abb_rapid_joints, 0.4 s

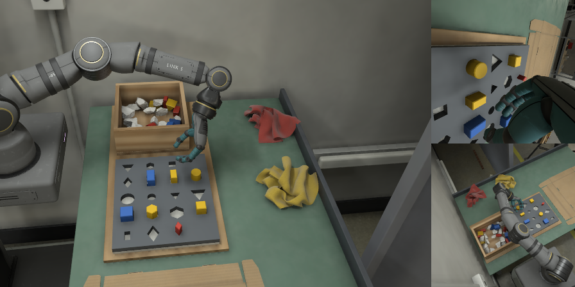R joints -28 72 -58 51 19 100 43, 494 -33 117, -73 9 -68, 18 -93 -32, 27, tips 13 20 104, 18 59 105, 4 61 105. Torso joints 505. Base. Camera 421 -851 897, 15 72 -67, 99 -16 5
MoveAbsJ [-28.0,71.8,-57.8,51.5,18.5,100.3,43.2], vmax, fine, tool0;
g_MoveTo 27.3;
Set_thumb [12.5,19.9,104.5];
Set_index [17.6,58.8,105.4];
Set_middle [3.7,60.7,105.2];
Set_torso [504.9];
Set_base [0.0,0.0,0.0];

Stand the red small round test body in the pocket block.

MoveAbsJ [-28.0,64.7,-53.1,54.9,18.7,98.4,26.3], vmax, fine, tool0;
g_MoveTo 26.1;
Set_thumb [12.4,19.8,104.6];
Set_index [17.6,58.4,105.6];
Set_middle [3.7,58.8,105.3];
